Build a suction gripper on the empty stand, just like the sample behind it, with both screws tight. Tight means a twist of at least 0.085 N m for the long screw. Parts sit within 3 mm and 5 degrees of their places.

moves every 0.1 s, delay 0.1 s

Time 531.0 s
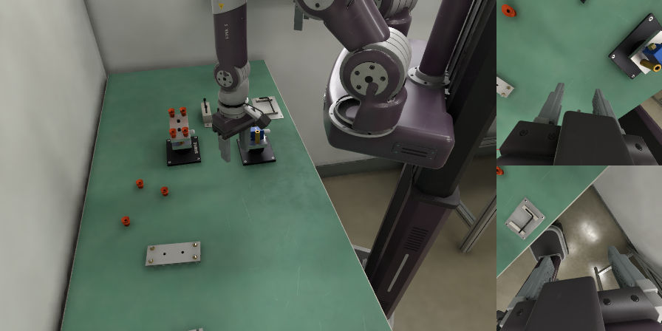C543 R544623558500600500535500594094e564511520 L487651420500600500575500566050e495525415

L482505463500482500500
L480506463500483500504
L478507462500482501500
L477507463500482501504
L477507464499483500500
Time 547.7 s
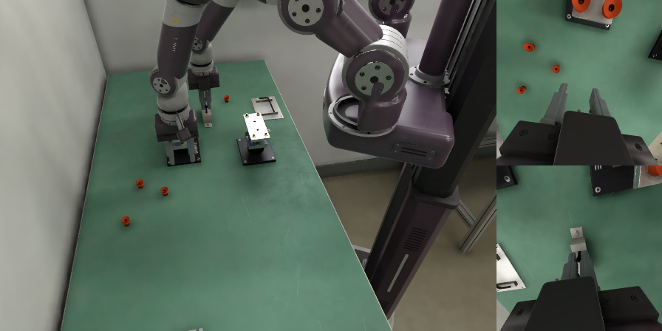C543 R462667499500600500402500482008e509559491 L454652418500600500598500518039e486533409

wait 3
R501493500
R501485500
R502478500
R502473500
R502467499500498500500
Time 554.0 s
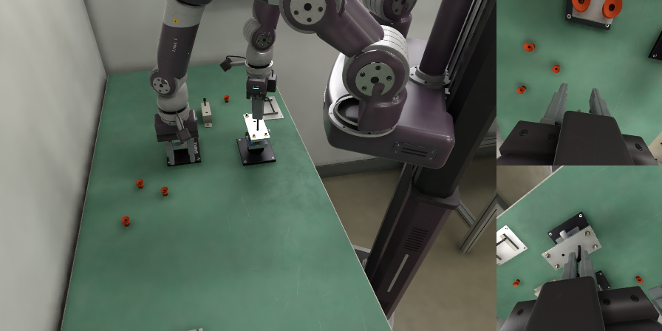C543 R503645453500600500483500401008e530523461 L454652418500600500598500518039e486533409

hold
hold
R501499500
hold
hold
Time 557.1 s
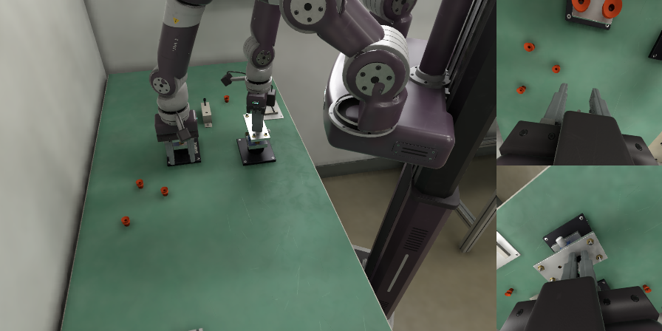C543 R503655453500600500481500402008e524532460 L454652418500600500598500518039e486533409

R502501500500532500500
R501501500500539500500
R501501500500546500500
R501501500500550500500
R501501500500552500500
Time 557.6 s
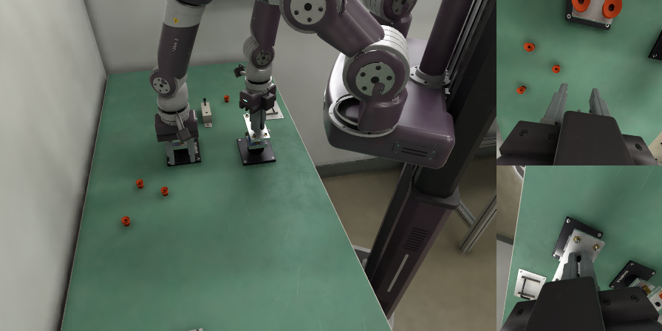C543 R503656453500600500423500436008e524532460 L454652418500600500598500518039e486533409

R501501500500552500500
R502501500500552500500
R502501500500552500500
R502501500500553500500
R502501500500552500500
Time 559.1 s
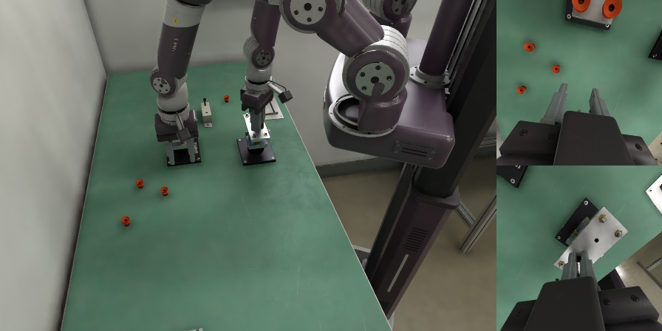C543 R503656453500600500557500582008e525532460 L454652418500600500598500518039e486533409

R502501500499552500500
R502500500499552500500
R502500500500553500500
R502501500500553500500
R502501500500551500500
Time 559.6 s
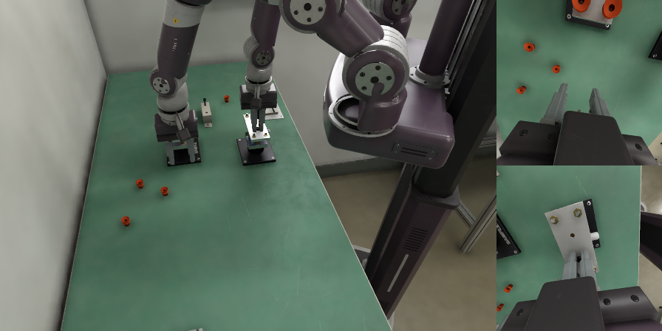C543 R503656453500600500600500500008e525532460 L454652418500600500598500518039e486533409

R502501501500550500500
R502501501500544500500
R502501500500537500500
R502501500500529500500
R502501500500521500500
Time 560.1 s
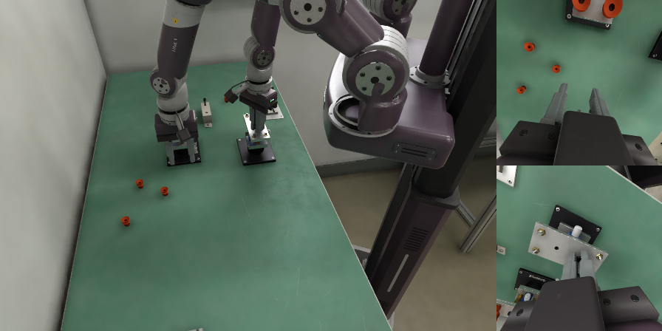C543 R503656453500600500569500428008e525532460 L454652418500600500598500518039e486533409

R502501500500512500500
hold
hold
R502501500499499500514
R502500500499499500509
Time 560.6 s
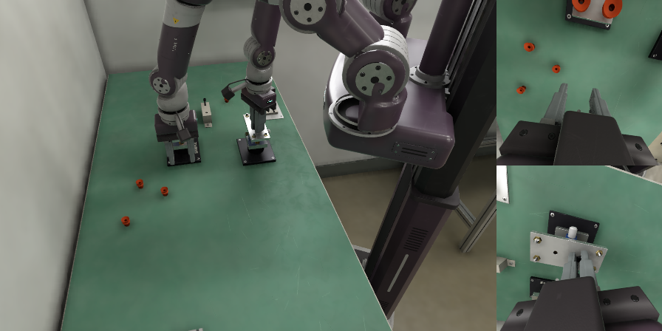C543 R503656453500600500557501418008e525532460 L454652418500600500598500518039e486533409

R501499501500500500500
hold
R501499500
hold
hold
hold
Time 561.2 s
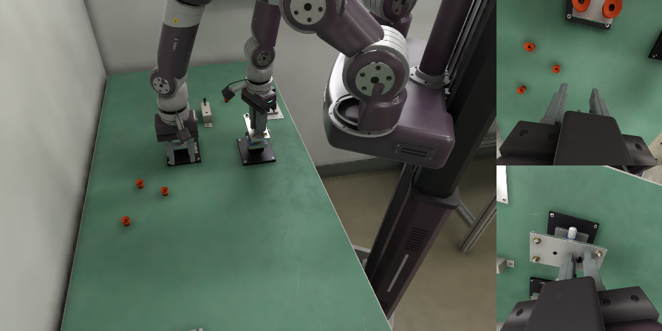C543 R503656453500600500557500418017e525532460 L454652418500600500598500518039e486533409

R501491500500497500500
R502483501500494500500
R500480503500491500500
R499483506500488500504
R495489510500485500500
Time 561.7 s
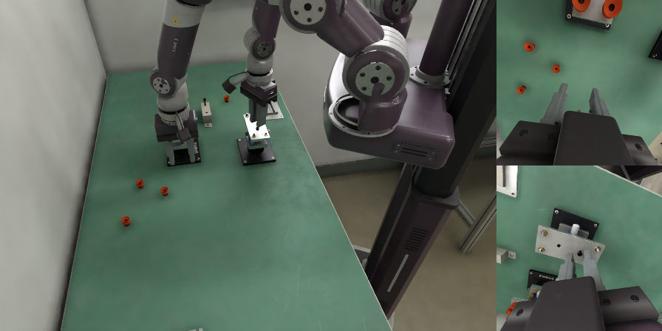C543 R503649454500600500565500424017e527528461 L454652418500600500598500518039e486533409

R491495514500483500497
R490499515500482500500
R490500515500481500500
R490500514500481500500
R490500514500481500500
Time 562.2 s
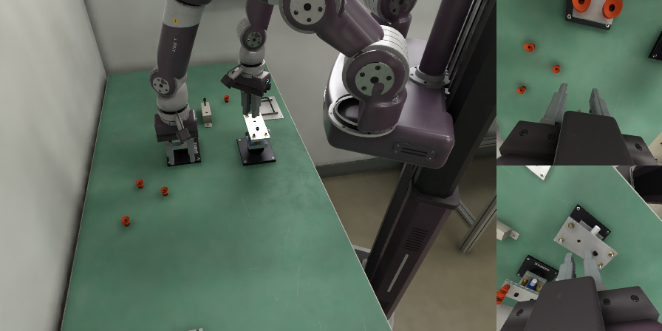C543 R498648461500600499586500450018e526526466 L454652418500600500598500518039e486533409

R490500514501482500500
R490500514501482500505
R489500515500481501500
R490500515500481501500
R490500515500482500497
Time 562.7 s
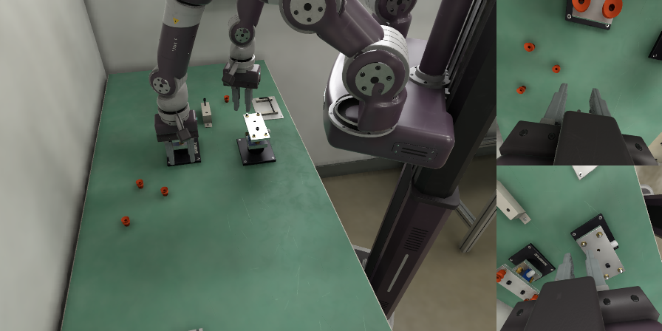C543 R492648469500600500598500482023e524528472 L454652418500600500598500518039e486533409

R490500515500482500500
R491501515500481500500
R491501515500481501500
R490501515501482501500
R490500515501482500500
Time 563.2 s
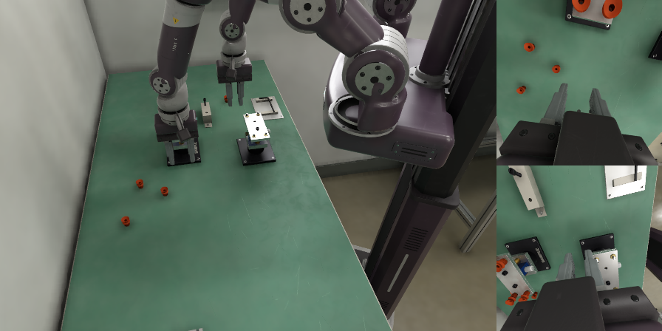C543 R486649477500600499599500517020e521531477 L454652418500600500598500518039e486533409

R490501514500481500504
R490501514500481500500
R490502514500482500497
R490502514500482501500
R491503514500482501500
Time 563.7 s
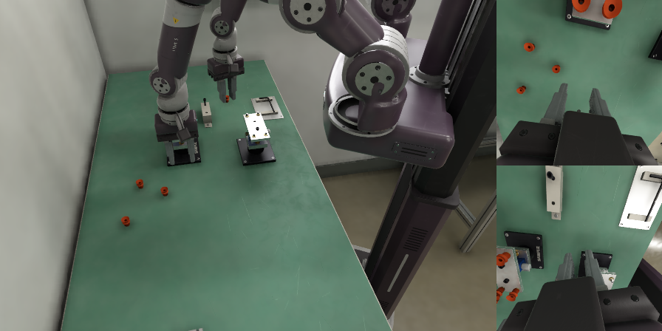C543 R480650484501600499587500549022e519534482 L454652418500600500598500518039e486533409

R491503515500481500500
R490504515501481500500
R489504515501481501500
R489504514500482501500
R490503513500482500500
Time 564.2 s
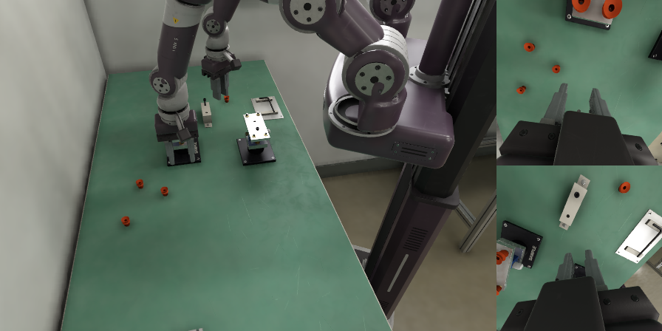C543 R475652492500600500564500577022e516538487 L454652418500600500598500518039e486533409

R490503513500482500500
R489504514500481501500
R490504514500481501500
R490503513501482501500
R490502513501482500500
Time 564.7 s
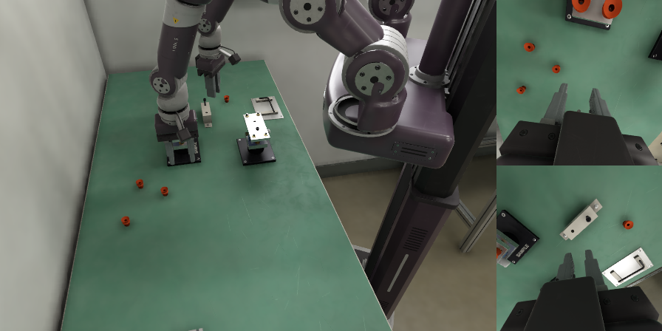C543 R469655500500600499535500594022e514544491 L454652418500600500598500518039e486533409

R490503513500481500500
R490504513500482500500
R490504513500482501500
R491505511500484501500
R493506509500486501503
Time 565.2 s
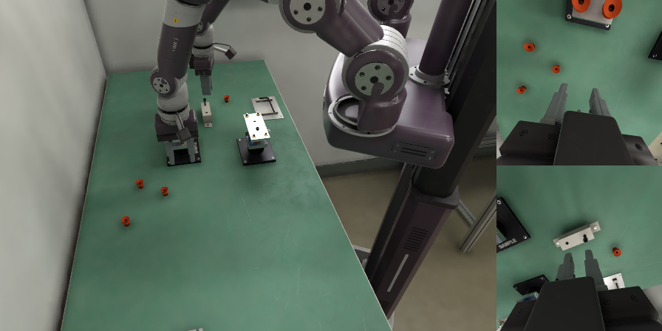C543 R463657507500600500501500600022e512550495 L454652418500600500598500518039e486533409

R495510507500489500500
R496513505501491500495
R498513503501493501500
R499510502500496501500
R501506501
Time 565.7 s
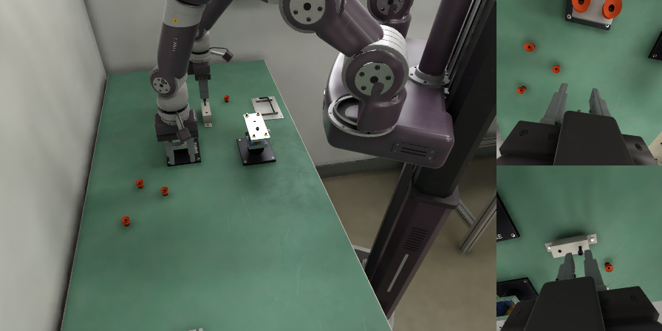C543 R460663510500600500483500599020e510558497 L454652418500600500598500518039e486533409

hold
hold
hold
R501500500
R501501501500499500503
R501502501
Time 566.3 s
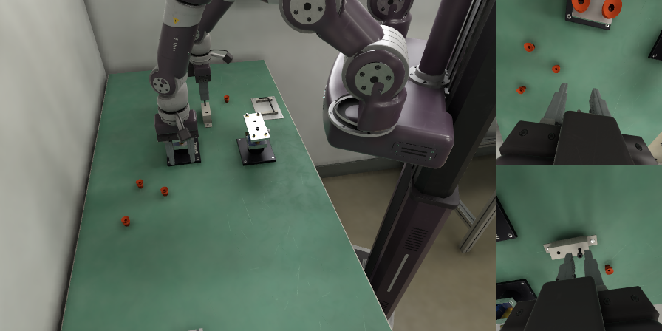C543 R460665510500600500483500599021e509560497 L454652418500600500598500518039e486533409

R501503500500500500495
R501504500
R501503500
R502502500
R502502500
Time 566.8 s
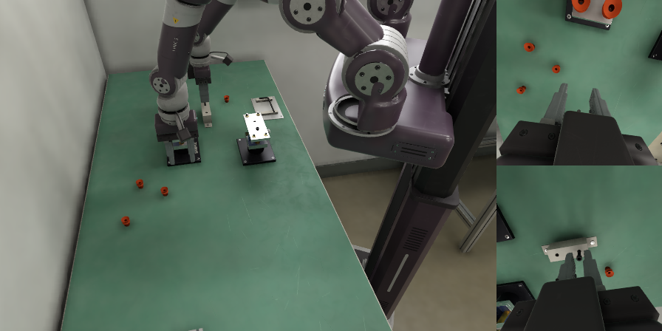C543 R460667510500600500483500598018e509562498 L454652418500600500598500518039e486533409

hold
hold
R501499500500500500482
hold
hold
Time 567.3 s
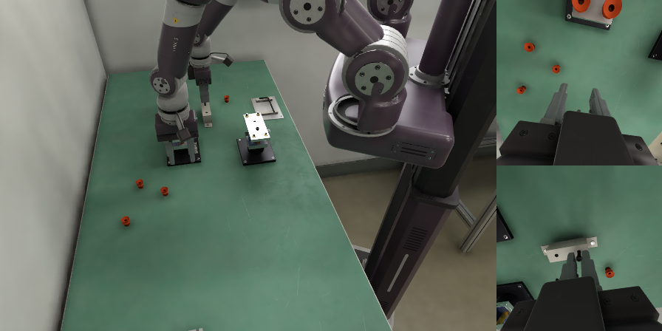C543 R460667510501600500483500598009e509562498 L454652418500600500598500518039e486533409

hold
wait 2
R501492500500497501500
R501484500500494501500
R501476499500492500500
R501471499500489499500
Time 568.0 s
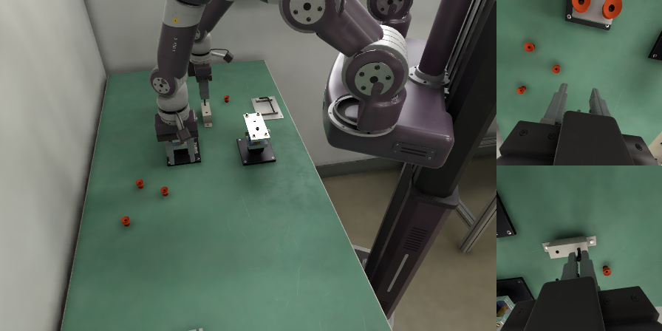C543 R460663510500600500477500597009e510559498 L454652418500600500598500518039e486533409

R502468497500486499500
R503467495500483500500
R506474493500481500500
R509482490500481499500
R510489489500481499500
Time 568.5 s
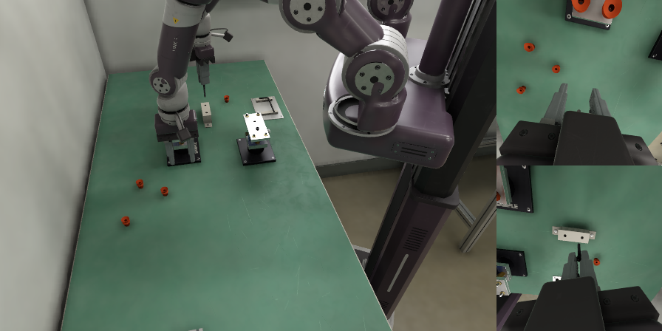C543 R462649508500600500450500586009e513546496 L454652418500600500598500518039e486533409

R511492488500481500500
R512494488500481500500
R513495488500481500500
R513495487500480500500
R512494487500481500500
